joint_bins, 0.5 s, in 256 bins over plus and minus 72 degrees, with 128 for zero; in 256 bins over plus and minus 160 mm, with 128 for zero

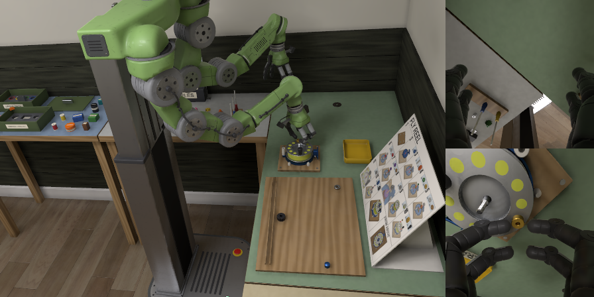R joints -49 21 22 60 143 112 60, 447 223 64, 14 14 -98, -68 73 0, 17, tips 19 -17 131, 18 16 131, -18 15 130, -18 -16 130. L joints 49 -27 89 53 115 154 -159, 333 485 179, 0 0 -100, 70 -71 0, 126, tips 18 74 147, 18 -74 147, -18 -74 147, -18 74 147. Torso joints 746. Base. Camera 538 -1178 1041, -24 78 -58, 97 21 -12

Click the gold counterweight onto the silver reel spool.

128 128 129 129 127 130 127 12 128 133 128 128 124 128 128 124 128 128 132 128 128 128 128 128 128 128 128 255 128 128 128 128 128 128 128 128 128 128 128 128 128 128 128 128
